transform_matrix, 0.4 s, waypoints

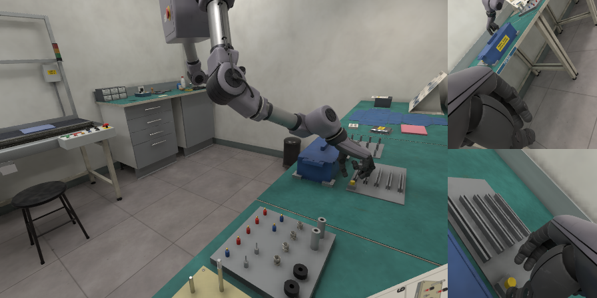R 360 -532 57, 5 -4 -100, 80 -60 7, 31, tips 15 24 124, 23 70 126, 5 70 126, -11 40 66, -27 37 59. L 408 324 133, 5 -9 -99, 10 99 -9, 8, tips 15 -35 124, 21 -58 125, 5 -58 125, -11 -40 66, -27 -38 59. Base. Camera -273 -985 427, 34 87 -36, 92 -39 -6
right matrix: 0.600 0.799 0.053 0.360 0.800 -0.598 -0.039 -0.532 0.000 0.066 -0.998 0.057; gripper: 0.031; thumb: 0.015 0.024 0.124; index: 0.023 0.070 0.126; middle: 0.005 0.070 0.126; ring: -0.011 0.040 0.066; little: -0.027 0.037 0.059
left matrix: -0.994 0.103 0.047 0.408 0.098 0.991 -0.094 0.324 -0.056 -0.089 -0.994 0.133; gripper: 0.008; thumb: 0.015 -0.035 0.124; index: 0.021 -0.058 0.125; middle: 0.005 -0.058 0.125; ring: -0.011 -0.040 0.066; little: -0.027 -0.038 0.059
base: 0.000 0.000 0.000

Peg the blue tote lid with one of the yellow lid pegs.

right matrix: 0.600 0.798 0.053 0.359 0.800 -0.599 -0.041 -0.532 -0.001 0.067 -0.998 0.033; index: 0.022 0.070 0.126; middle: 0.005 0.070 0.125; ring: -0.012 0.040 0.065
left matrix: -0.994 0.103 0.047 0.407 0.098 0.991 -0.094 0.324 -0.056 -0.089 -0.994 0.133; thumb: 0.015 -0.036 0.124; index: 0.021 -0.059 0.125; little: -0.028 -0.038 0.059
